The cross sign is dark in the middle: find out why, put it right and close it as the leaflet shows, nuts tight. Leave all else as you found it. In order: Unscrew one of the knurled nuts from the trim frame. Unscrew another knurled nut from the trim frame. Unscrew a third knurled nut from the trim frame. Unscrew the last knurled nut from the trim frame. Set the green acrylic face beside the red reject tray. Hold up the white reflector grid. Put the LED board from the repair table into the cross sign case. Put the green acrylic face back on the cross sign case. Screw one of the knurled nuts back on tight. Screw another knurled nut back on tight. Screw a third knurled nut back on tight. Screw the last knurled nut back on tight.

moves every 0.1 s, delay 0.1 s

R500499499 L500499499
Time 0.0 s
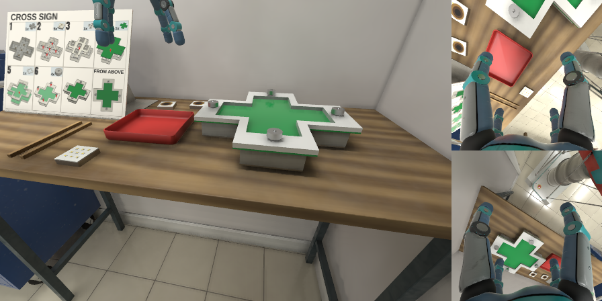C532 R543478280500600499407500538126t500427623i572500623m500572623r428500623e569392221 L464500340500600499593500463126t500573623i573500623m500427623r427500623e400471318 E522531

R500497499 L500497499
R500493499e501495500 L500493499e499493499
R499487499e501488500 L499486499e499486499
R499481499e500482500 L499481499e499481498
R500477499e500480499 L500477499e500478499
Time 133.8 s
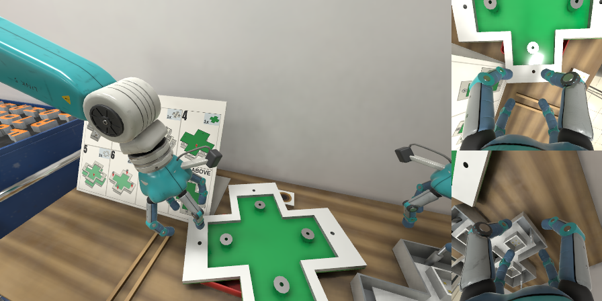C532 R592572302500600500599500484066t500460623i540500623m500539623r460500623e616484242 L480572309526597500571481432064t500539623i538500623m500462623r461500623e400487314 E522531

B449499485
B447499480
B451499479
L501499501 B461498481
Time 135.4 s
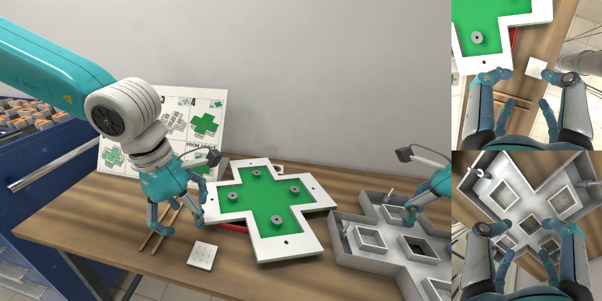C532 R592572302500600500599500484066t500460623i540500623m500539623r460500623e617484243 L480572309526597501571481432064t500539623i538500623m500462623r461500623e401487315 E522531

R510497500500510500500
R509498499500508500500
R503498499
hold
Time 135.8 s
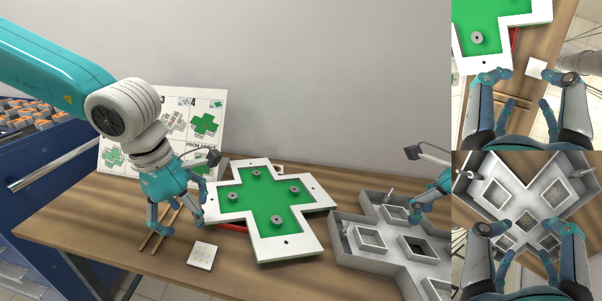C532 R595571302500600500597500474066t500460623i540500623m500539623r460500623e617484242 L480572309526597501571481432064t500539623i538500623m500462623r461500623e401487315 E522531

hold
hold
hold
R499509499t500503500i497500500m500497500r503500500
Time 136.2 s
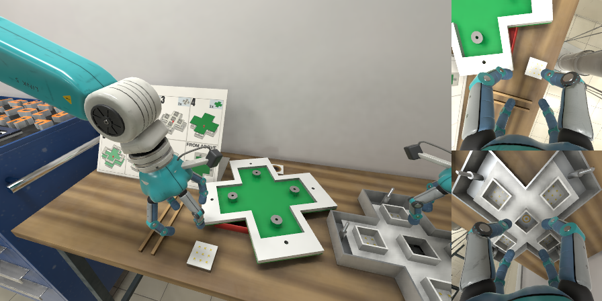C532 R595571302500600500597500474066t500460623i540500623m500539623r460500623e617484242 L480572309526597501571481432064t500539623i538500623m500462623r461500623e401487315 E522531

R499520499t500504499i494500499m500494499r506500499
R499526499500499500500t500503500i498500500m500498500r502500500
R499526499t500505499i493500499m500494499r506500499
R499522499t500500501i501500501m500501501r499500501
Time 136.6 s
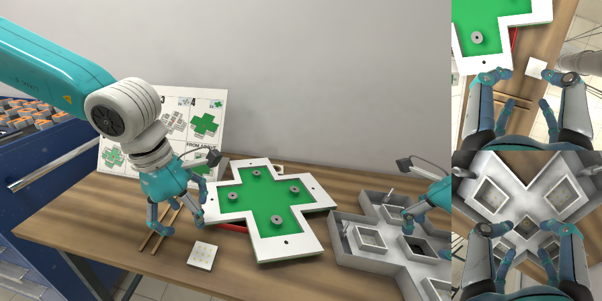C532 R595582302500600500597500475058t500464623i535500623m500535622r464500622e614491243 L480572309526597501571481432064t500539623i538500623m500462623r461500623e401487315 E522531

R500517498
R500514499
R500514499t500499500
R500508499
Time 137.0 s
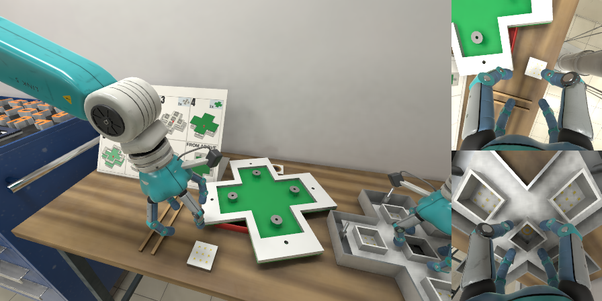C532 R595589302500600500597500475060t500463624i536500623m500536623r464500623e611496244 L480572309526597501571481432064t500539623i538500623m500462623r461500623e401487315 E522531

hold
hold
Rt500505500i495500500m500495500r504500500
Rt500512500i488500500m500488500r512500500
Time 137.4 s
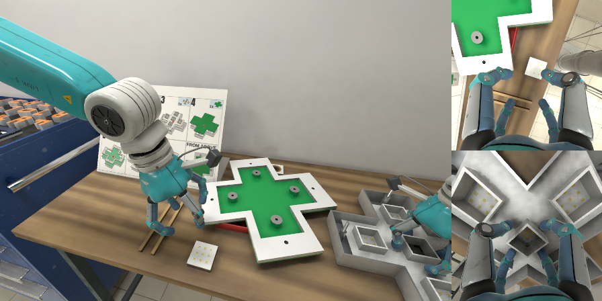C532 R595590302500600500597500475058t500464623i536500623m500536623r464500623e611496244 L480572309526597501571481432064t500539623i538500623m500462623r461500623e401487315 E522531

Rt500508500i493500500m500493500r507500500
Rt500506499i491500498m500491498r509500498
Rt500510496i484500494m500485494r515500495
Rt500516493i476500489m500477489r522500490
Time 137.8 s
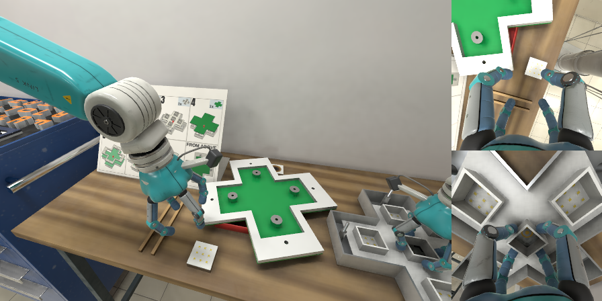C532 R595590302500600500597500475042t500472623i529500623m500527623r473500622e611496244 L480572309526597501571481432064t500539623i538500623m500462623r461500623e401487315 E522531

Rt500516493i476500489
hold
hold
hold
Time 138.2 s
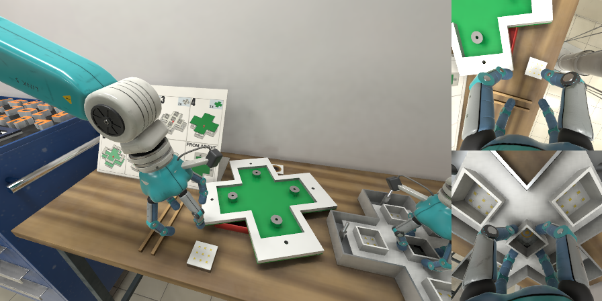C532 R595590302500600500597500475040t500473623i528500623m500527622r474500622e611496244 L480572309526597501571481432064t500539623i538500623m500462623r461500623e401487315 E522531

hold
hold
R500486500 L506499494498492505500
R500474500 L512501489496483511500
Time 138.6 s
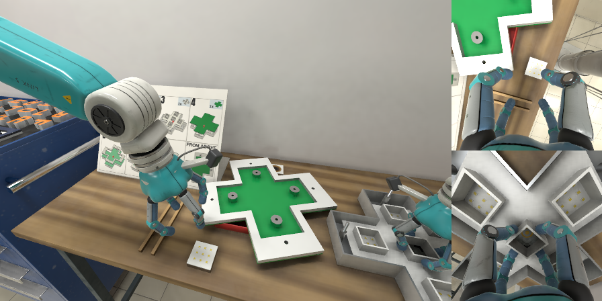C532 R595588302500600500597500475040t500473623i528500623m500527622r474500622e612495244 L481572308523597501574483436064t500539623i538500623m500462623r461500623e403488316 E522531

R500464500 L515505486496478514500
R500461499 L514509487497477514500
R498467497 L509513491498481511500
R497477496500501500500 L504514495499487508500
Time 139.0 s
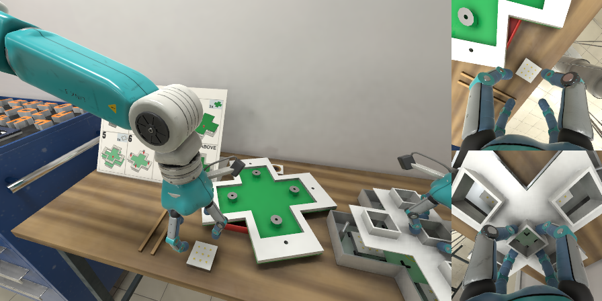C532 R594574302500600500597500475040t500473623i528500623m500527622r474500622e617486242 L486576304504600500593496462064t500539623i538500623m500462623r461500623e417495317 E522531

R498487496 L500509498
hold
L499499499500500500500
hold
L500498499
